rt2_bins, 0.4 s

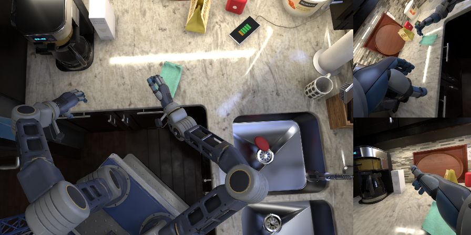R 574 270 1040, -30 87 -40, 80 45 39, 0, tips 54 80 67, 20 68 88, 4 71 94, -11 66 89. L 349 381 1124, 2 0 -100, -100 -8 -2, 58, tips 13 -4 104, 17 -74 106, 3 -75 105, -11 -75 102. Camera 414 -28 2110, 14 13 -98, 67 -75 0

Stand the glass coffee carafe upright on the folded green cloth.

0 97 177 133 176 184 86 255 128 128 128 128 128 128 128 128 128 128 128 128 74 147 138 129 132 159 34 128 132 128 128 124 128 128 125 128 128 125 128
